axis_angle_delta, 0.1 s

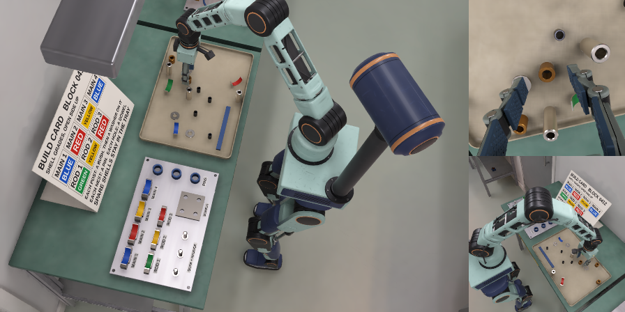R 493 -243 63, 0 0 -100, 1 100 0, 59. Base. Camera 256 789 1641, 0 -43 -90, -97 -21 10

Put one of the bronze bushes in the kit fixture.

position: -0.1 0.1 -0.6; gripper: 3.8
base: 0.0 0.0 0.0
